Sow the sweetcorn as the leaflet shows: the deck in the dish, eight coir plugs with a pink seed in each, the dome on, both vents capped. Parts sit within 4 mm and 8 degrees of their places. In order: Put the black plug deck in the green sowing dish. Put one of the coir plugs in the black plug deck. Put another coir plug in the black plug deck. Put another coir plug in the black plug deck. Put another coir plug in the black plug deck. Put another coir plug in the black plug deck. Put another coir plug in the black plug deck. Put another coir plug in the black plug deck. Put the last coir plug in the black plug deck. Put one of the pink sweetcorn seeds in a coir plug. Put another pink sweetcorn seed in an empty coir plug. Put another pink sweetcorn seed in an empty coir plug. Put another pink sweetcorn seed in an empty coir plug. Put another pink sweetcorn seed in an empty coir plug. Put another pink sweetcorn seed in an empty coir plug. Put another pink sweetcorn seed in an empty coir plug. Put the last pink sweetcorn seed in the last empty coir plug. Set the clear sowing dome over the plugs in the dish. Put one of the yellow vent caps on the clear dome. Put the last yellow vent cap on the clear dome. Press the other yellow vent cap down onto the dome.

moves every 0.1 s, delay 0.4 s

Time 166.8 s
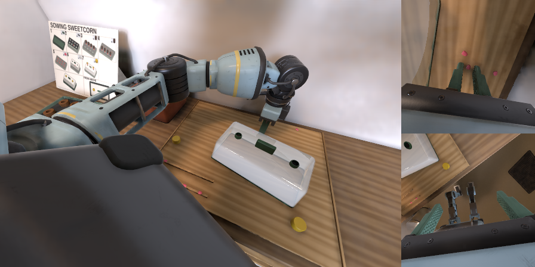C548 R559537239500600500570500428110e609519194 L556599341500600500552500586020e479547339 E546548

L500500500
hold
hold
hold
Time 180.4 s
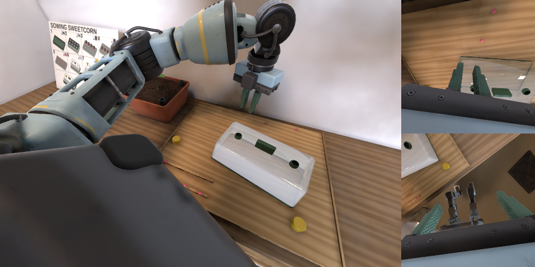C548 R559538239500600500570500428110e609519194 L538572340500600500567500426020e463535344 E546548

L499529502500500500500
L500524501
L499518500
L499510500
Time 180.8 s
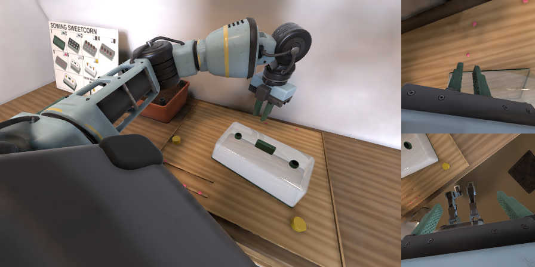C548 R559538239500600500570500428110e609519194 L548583341500600500559500419020e472540342 E546548

L500504500
hold
L500500500
hold
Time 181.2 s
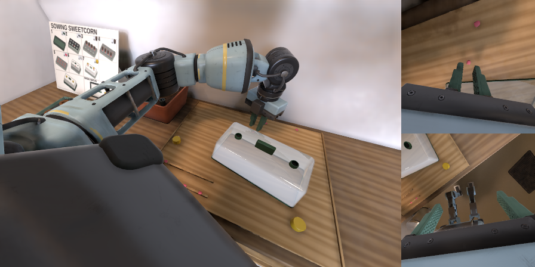C548 R559538240500600500570500428110e610519194 L548594342500600500558500419020e471545342 E546548

hold
L500502500
L500503500
L500504500
L500505500
L500505500
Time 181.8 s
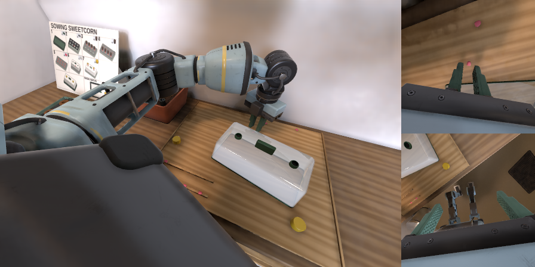C548 R559538239500600500570500428110e610519194 L548595342500600500559500419020e471545342 E546548

L501504500
L501504500
L500505500
L500505500
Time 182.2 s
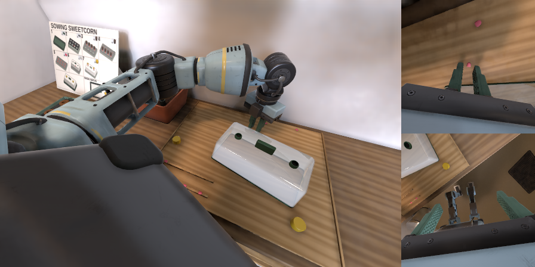C548 R559538240500600500570500428110e610519194 L548597342500600500559500419020e471546342 E546548

L500505499
L500505499
L500505500
hold
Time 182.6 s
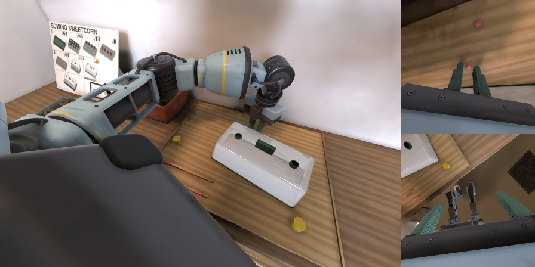C548 R559538240500600500570500428110e610519194 L548599342500600500559500419020e471547342 E546548

L500500500
hold
hold
hold
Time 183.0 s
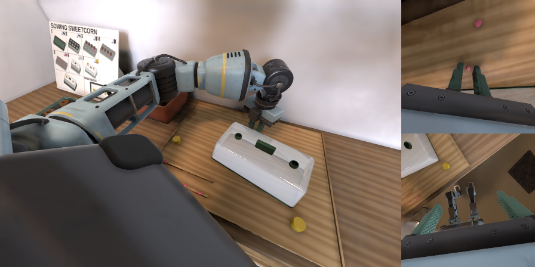C548 R559538240500600500570500428110e610519194 L548601341500600500559500419020e471548342 E546548

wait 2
L500500500500500500497
hold
L500500500500500500497
hold
L500500500500500500497
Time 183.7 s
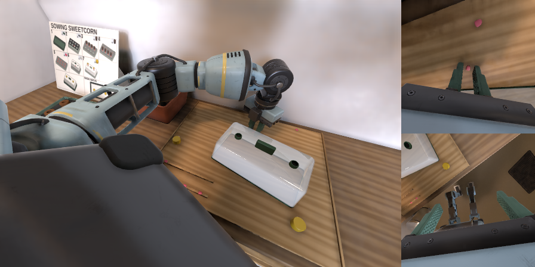C548 R559538240500600500570500428110e610519194 L548601341500600500559500419020e471548342 E546548

hold
L500500500500500500497
hold
hold
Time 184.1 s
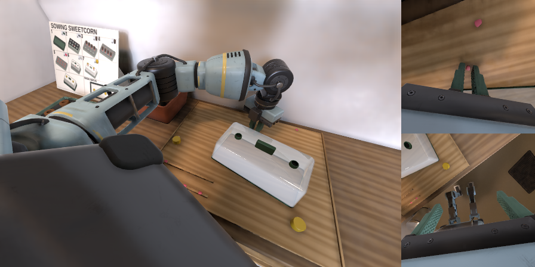C548 R559538240500600500570500428110e610519194 L548601341500600500559500419014e471548342 E546548

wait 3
L500496500
L499492500
L499485500
L500478500
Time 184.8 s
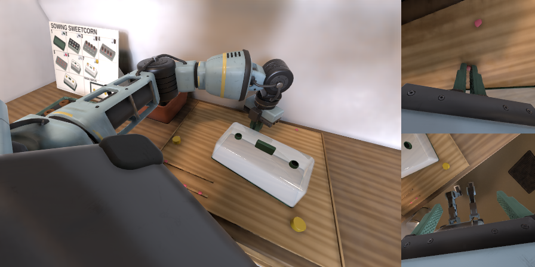C548 R559538240500600500570500428110e610519194 L548601341500600500559500419009e471548342 E546548

L500470500
L500465500
L498461500500499500500
L494461500500498500500
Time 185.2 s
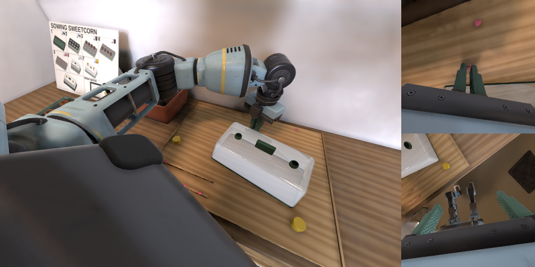C548 R559538239500600500570500428110e610519194 L548594341500600500559500419009e471545342 E546548

L481467499500494500500
L467477496500489500500
L456488495500486500500
L451496495499484501500
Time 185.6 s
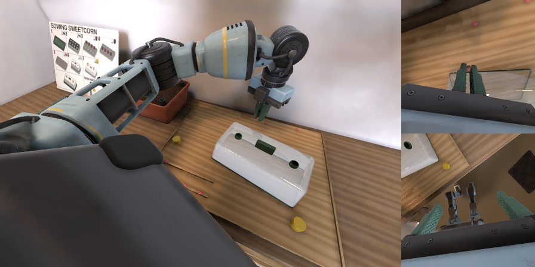C548 R559538239500600500570500428110e610519194 L547580341501600500559500419009e471540342 E546548

L450500495499484501500
L450500495500484500500
L449499496500484500500e450499500
L449499495499484501500
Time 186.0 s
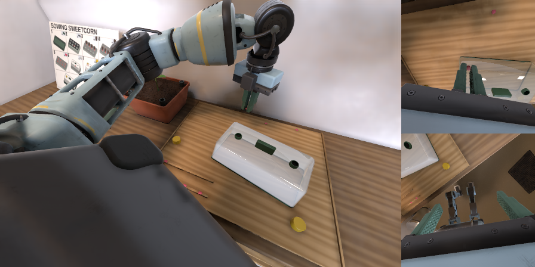C548 R559538240500600500570500428110e610519194 L532572340501600501572500430009e460536345 E546548

L449499495499483501500
L449499495499483500500
L448498494499484500500
L448499495500484501500
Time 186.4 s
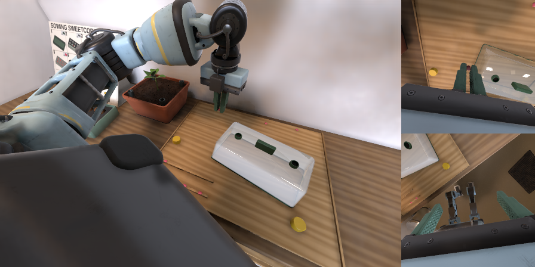C548 R559538239500600500570500428110e610519194 L511571338501600501586500450009e439536346 E546548

L450499497500484501500
L451500500499483501500
L451501503499483500500
L452501505500483500500
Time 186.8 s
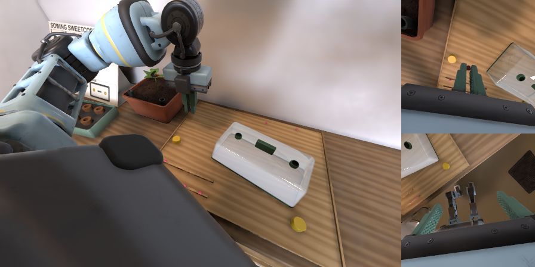C548 R559538239500600500570500428110e610519194 L489570335501600500596499472009e417537342 E546548

L453501508500483501500
L455502511500483501500
L457502513500483500500
L457502515500482500500e473505469
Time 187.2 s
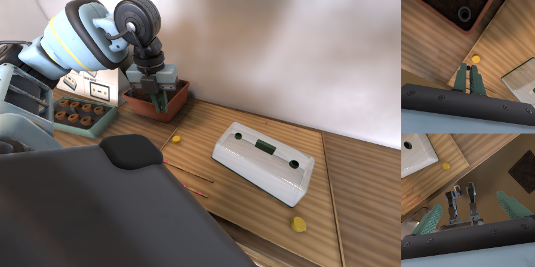C548 R559538239500600500570500428110e609519194 L467570336501600500600499497009e396539331 E546548

L457502517500483501500
L457502517500483500500e481498471
L456503517500483500500e481487468
L456504518500483501500e484480470
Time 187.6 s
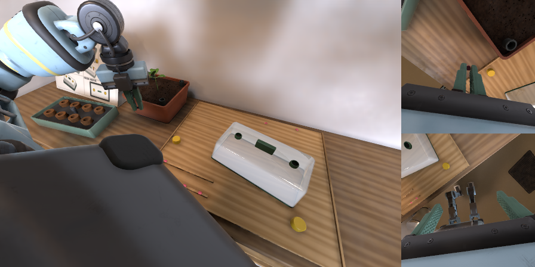C548 R559538239500600500570500428110e610519194 L448571341501600500597499523009e380540317 E546548

L456504518500483501500
L457504517501483500500
L457504517501483500500
L457504517500482500500
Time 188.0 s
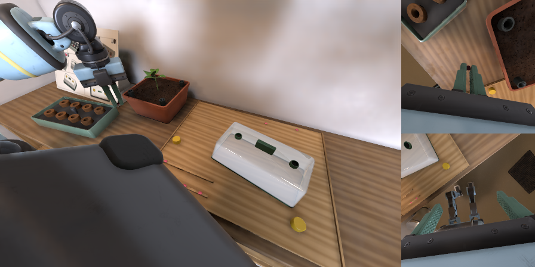C548 R559538239500600500570500428110e610519194 L429573348500600500588500547009e371539304 E546548

L457504516500483500500e497499491
L457503516500483501500
L458503516501483501500
L458502516501483500500e499500499
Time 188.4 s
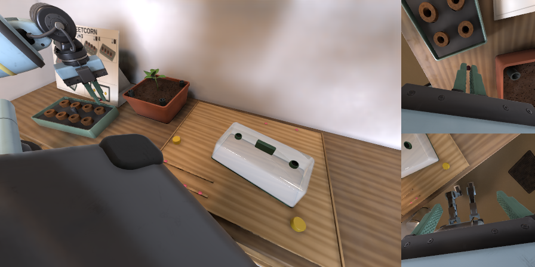C548 R559538240500600500570500428110e610519194 L410574356500600500573500568009e367534294 E546548

L457503516500483500500
L459505516500483501500
L464510514500485501500
L470515512500488500500e502505505
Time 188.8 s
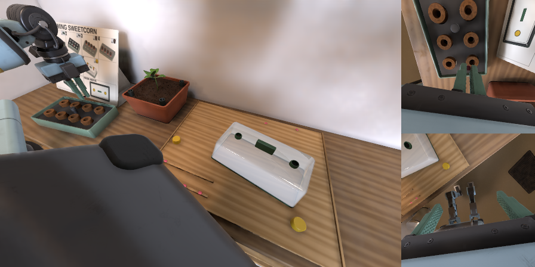C548 R559538239500600500570500428110e609519194 L392576362500600500553500585009e366533291 E546548

L480520508500492500500
L490521505501496501500
L497516502
L500510500
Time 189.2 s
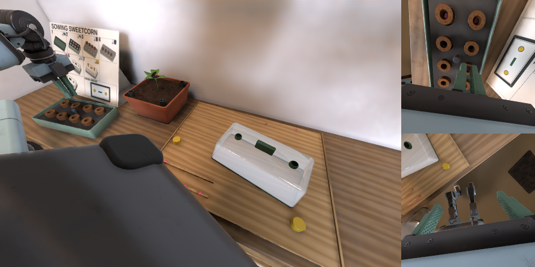C548 R559539240500600500570500428110e610520194 L375579369500600500531500595009e366533293 E546548

L500505500
hold
hold
hold
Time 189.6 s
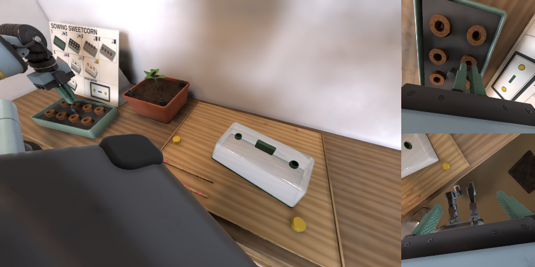C548 R559538240500600500570500428110e610519194 L371587371500600500526500597009e367535294 E546548

hold
L500502500
L500503501
L500503501
L500503501
L500503500
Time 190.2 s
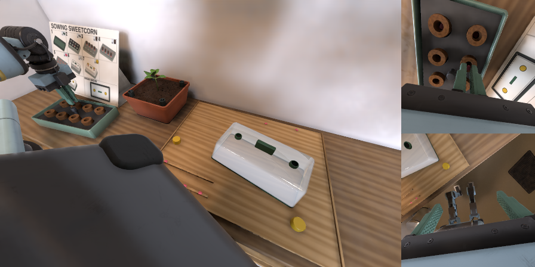C548 R559538240500600500570500428110e610519194 L371588371500600500526500597009e366535294 E546548

L500503500
hold
hold
hold
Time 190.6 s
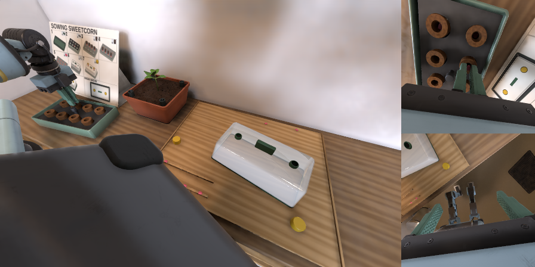C548 R559538240500600500570500428110e610519194 L371589371500600500526500597009e367535294 E546548

L500500500500500500510
hold
hold
hold
hold
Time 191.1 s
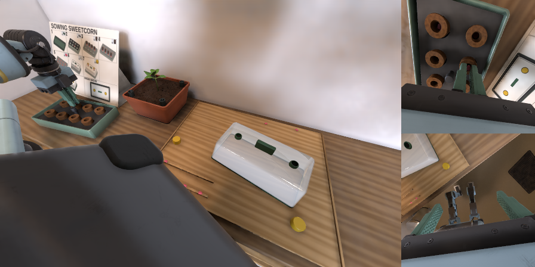C548 R559538240500600500570500428110e610519194 L371590371500600500526500597009e367535294 E546548

hold
L500496500
L500492500
L500485500
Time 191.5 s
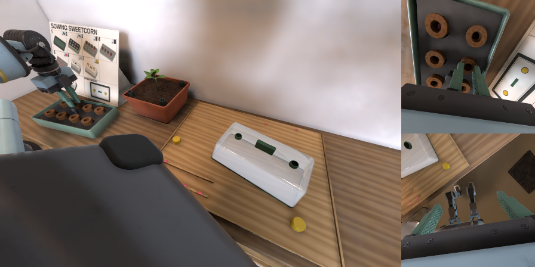C548 R559538240500600500570500428110e610519194 L371590371500600500526500597019e367535294 E546548

L502479500e501499502
L509475497500502500500
L518475493500505500500
L530482487500508501500
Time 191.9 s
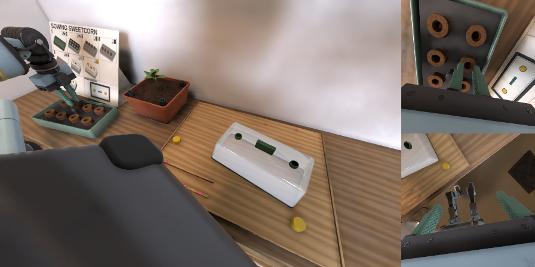C548 R559538240500600500570500428110e610519194 L371587371500600500526500597019e367535294 E546548

L540491484500511502500e497500493
L545495483500512501500
L547496482500513501504
L547497481500513501500e501501501
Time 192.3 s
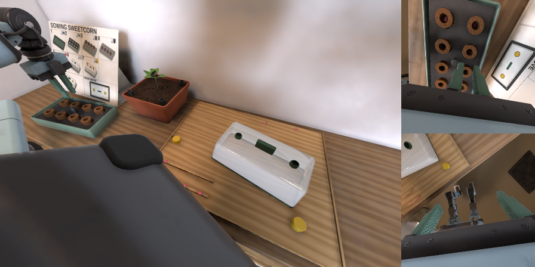C548 R559538239500600500570500428110e609519194 L376576369499600501531499595019e367533293 E546548

L546497482500512501497
L546498482500512500500
L545498483501513500500e504503511
L546499483501513500500
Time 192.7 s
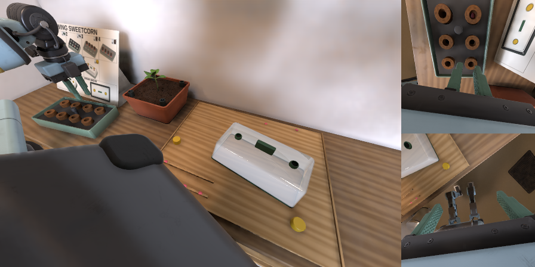C548 R559538240500600500570500428110e610519194 L396575361497600502548500588023e366533291 E546548

L546498484501512501500
L545497483500512501500
L546497483500513501505
L546498483501513500500
